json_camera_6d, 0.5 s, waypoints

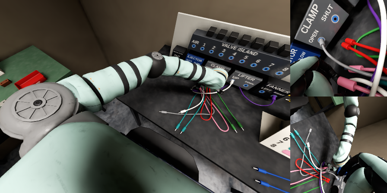R 407 46 237, 28 24 93, -72 -59 37, 13, tips 14 22 90, 14 58 91, 5 36 62. L 326 -67 621, -17 45 88, -41 78 -48, 0, tips 15 -30 91, 16 -43 92, 6 -38 53. Base. Head 30 56. Camera 539, -5 -49 -87
{"right": {"position": [0.407, 0.046, 0.237], "rotation": [-0.638, 0.770, -0.005, -0.716, -0.590, 0.372], "gripper": 0.013, "thumb": [0.014, 0.022, 0.090], "index": [0.014, 0.058, 0.091], "middle": [0.005, 0.036, 0.062]}, "left": {"position": [0.326, -0.067, 0.621], "rotation": [0.898, 0.436, -0.053, -0.406, 0.778, -0.478], "gripper": 0.000, "thumb": [0.015, -0.030, 0.091], "index": [0.016, -0.043, 0.092], "middle": [0.006, -0.038, 0.053]}, "base": [0.000, 0.000, 0.000], "head": [0.522, 0.977]}

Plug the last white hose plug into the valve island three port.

{"right": {"position": [0.407, 0.046, 0.237], "rotation": [-0.638, 0.770, -0.005, -0.716, -0.590, 0.372], "gripper": 0.013, "thumb": [0.014, 0.022, 0.090], "index": [0.014, 0.058, 0.091], "middle": [0.006, 0.036, 0.062]}, "left": {"position": [0.322, -0.096, 0.585], "rotation": [0.866, 0.494, -0.085, -0.482, 0.774, -0.411], "gripper": 0.000, "thumb": [0.016, -0.040, 0.086], "index": [0.018, -0.033, 0.085], "middle": [0.006, -0.037, 0.053]}, "base": [0.000, 0.000, 0.000], "head": [0.522, 0.977]}
